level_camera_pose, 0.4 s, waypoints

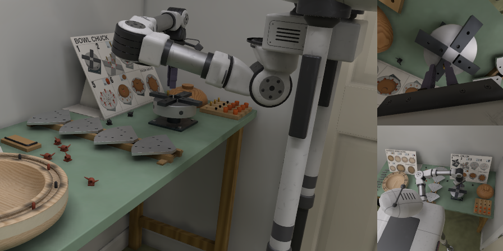R -32 333 1416, -1 100 0, 31 0 -95, 22. Base. Camera 468, 3 32 95, 100 -8 0
R492583604499600500531500405022 B500500500

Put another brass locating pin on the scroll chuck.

R517583632499600500531500405022
